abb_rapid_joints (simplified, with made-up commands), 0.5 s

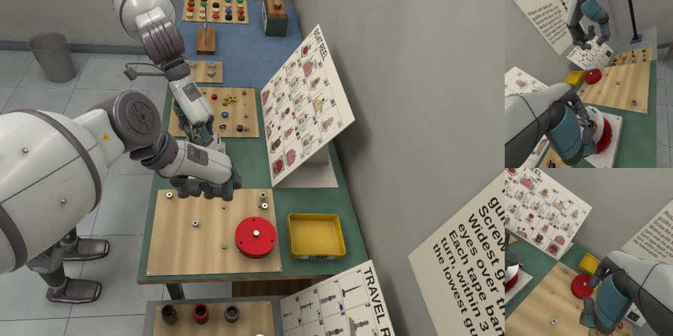R joints 90 60 -103 119 38 -61 77, 623 -235 168, 0 0 -100, 100 -1 0, 12, tips 24 35 133, 26 81 135, 9 54 93. L joints 63 40 -78 112 44 -56 29, 585 -2 92, -1 0 -100, -71 71 1, 5, tips 24 -40 133, 26 -76 135, 9 -56 81. Torso joints 559. Base. Camera 643 -603 728, 11 62 -78, 99 -7 8
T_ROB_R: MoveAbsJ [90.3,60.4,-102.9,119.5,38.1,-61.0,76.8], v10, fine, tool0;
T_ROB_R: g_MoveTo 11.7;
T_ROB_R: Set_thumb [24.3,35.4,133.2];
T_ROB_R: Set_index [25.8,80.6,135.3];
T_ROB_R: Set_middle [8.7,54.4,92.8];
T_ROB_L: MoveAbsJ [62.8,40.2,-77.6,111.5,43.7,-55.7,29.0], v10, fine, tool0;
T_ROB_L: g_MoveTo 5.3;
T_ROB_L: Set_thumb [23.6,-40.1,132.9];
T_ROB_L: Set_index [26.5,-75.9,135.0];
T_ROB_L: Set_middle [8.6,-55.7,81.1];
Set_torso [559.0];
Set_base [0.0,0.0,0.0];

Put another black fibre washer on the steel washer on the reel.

T_ROB_R: g_MoveTo 12.2;
T_ROB_R: Set_thumb [24.4,35.5,133.2];
T_ROB_R: Set_index [25.7,80.6,135.2];
T_ROB_R: Set_middle [8.7,54.5,92.9];
T_ROB_L: MoveAbsJ [62.8,40.2,-77.6,111.6,43.6,-55.8,29.0], v10, fine, tool0;
T_ROB_L: g_MoveTo 6.6;
T_ROB_L: Set_thumb [23.6,-38.5,133.0];
T_ROB_L: Set_index [26.5,-76.9,135.1];
T_ROB_L: Set_middle [8.6,-55.7,81.0];
